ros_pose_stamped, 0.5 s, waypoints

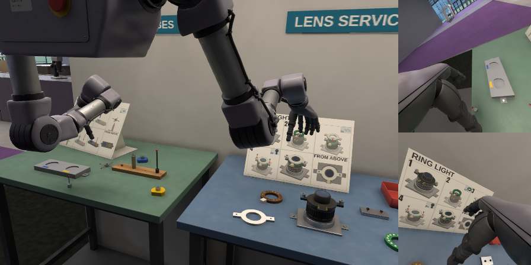R 585 -428 1120, 7 3 -100, 91 -41 5, 96, tips 15 -12 123, 26 105 124, 5 106 125, -16 106 122, -40 102 103. L 315 366 1085, 8 3 -100, 42 -91 0, 96, tips 15 12 123, 26 -105 124, 5 -106 125, -11 -40 67, -27 -38 61. Base. Camera -450 -431 1399, 90 34 -28, 36 -93 2
right_pose: {position: {x: 0.5845, y: -0.4277, z: 1.1199}, orientation: {x: 0.840, y: 0.542, z: 0.036, w: 0.007}}
right_gripper: {position: 0.0960}
right_thumb: {thumb_x: 0.0150, thumb_y: -0.0120, thumb_z: 0.1231}
right_index: {index_x: 0.0259, index_y: 0.1054, index_z: 0.1244}
right_middle: {middle_x: 0.0050, middle_y: 0.1063, middle_z: 0.1253}
right_ring: {ring_x: -0.0161, ring_y: 0.1062, ring_z: 0.1218}
right_little: {little_x: -0.0397, little_y: 0.1020, little_z: 0.1032}
left_pose: {position: {x: 0.3154, y: 0.3655, z: 1.0846}, orientation: {x: -0.976, y: -0.215, z: -0.045, w: 0.008}}
left_gripper: {position: 0.0960}
left_thumb: {thumb_x: 0.0150, thumb_y: 0.0123, thumb_z: 0.1230}
left_index: {index_x: 0.0259, index_y: -0.1054, index_z: 0.1244}
left_middle: {middle_x: 0.0050, middle_y: -0.1062, middle_z: 0.1253}
left_ring: {ring_x: -0.0112, ring_y: -0.0395, ring_z: 0.0670}
left_little: {little_x: -0.0270, little_y: -0.0377, little_z: 0.0605}
base: {forward: 0.0000, left: 0.0000, turn_left: 0.000}

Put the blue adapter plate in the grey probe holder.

right_pose: {position: {x: 0.5845, y: -0.4277, z: 1.1200}, orientation: {x: 0.840, y: 0.542, z: 0.036, w: 0.007}}
left_pose: {position: {x: 0.3152, y: 0.3656, z: 1.0846}, orientation: {x: -0.976, y: -0.215, z: -0.045, w: 0.008}}
left_thumb: {thumb_x: 0.0150, thumb_y: 0.0119, thumb_z: 0.1231}
left_ring: {ring_x: -0.0111, ring_y: -0.0393, ring_z: 0.0669}
left_little: {little_x: -0.0267, little_y: -0.0375, little_z: 0.0595}
base: {forward: -0.0257, left: 0.0170, turn_left: -0.162}
